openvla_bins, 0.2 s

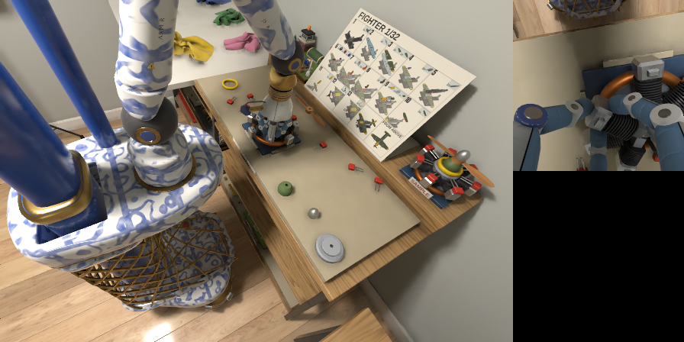R 44 -110 745, -10 57 82, 19 -79 58, 20, tips 0 -15 144, 17 10 145, -17 10 145. Base. Camera 1451, 10 -60 -80

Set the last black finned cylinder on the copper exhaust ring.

127 132 130 129 128 128 10 128 128 128 128 128 128 128 128 128 128 128 128
